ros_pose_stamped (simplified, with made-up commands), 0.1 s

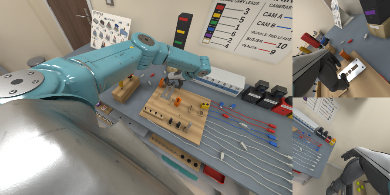R 369 -449 405, 0 0 -100, 100 0 0, 96, tips 15 -12 123, 21 106 124, 4 106 125. L 539 273 71, -1 0 -100, 28 -96 0, 14, tips 17 -27 107, 17 -67 108, 6 -43 74. Base. Head 45 52. Camera 98 53 569, 43 43 -79, 71 -71 0
right_pose: {position: {x: 0.3693, y: -0.4485, z: 0.4049}, orientation: {x: -0.707, y: -0.707, z: 0.000, w: 0.000}}
right_gripper: {position: 0.0960}
right_thumb: {thumb_x: 0.0150, thumb_y: -0.0120, thumb_z: 0.1231}
right_index: {index_x: 0.0212, index_y: 0.1056, index_z: 0.1242}
right_middle: {middle_x: 0.0040, middle_y: 0.1063, middle_z: 0.1253}
left_pose: {position: {x: 0.5385, y: 0.2728, z: 0.0707}, orientation: {x: 0.990, y: 0.143, z: -0.004, w: 0.001}}
left_gripper: {position: 0.0137}
left_thumb: {thumb_x: 0.0167, thumb_y: -0.0265, thumb_z: 0.1067}
left_index: {index_x: 0.0173, index_y: -0.0673, index_z: 0.1079}
left_middle: {middle_x: 0.0064, middle_y: -0.0433, middle_z: 0.0739}
base: {forward: 0.0000, left: 0.0000, turn_left: 0.000}
head: {pan: 0.785, tilt: 0.912}

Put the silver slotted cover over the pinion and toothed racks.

right_pose: {position: {x: 0.3692, y: -0.4485, z: 0.4049}, orientation: {x: -0.707, y: -0.707, z: 0.000, w: 0.000}}
left_pose: {position: {x: 0.5385, y: 0.2721, z: 0.0490}, orientation: {x: 0.990, y: 0.142, z: -0.001, w: 0.000}}
left_gripper: {position: 0.0135}
left_thumb: {thumb_x: 0.0167, thumb_y: -0.0264, thumb_z: 0.1060}
left_index: {index_x: 0.0167, index_y: -0.0671, index_z: 0.1081}
left_middle: {middle_x: 0.0065, middle_y: -0.0432, middle_z: 0.0738}
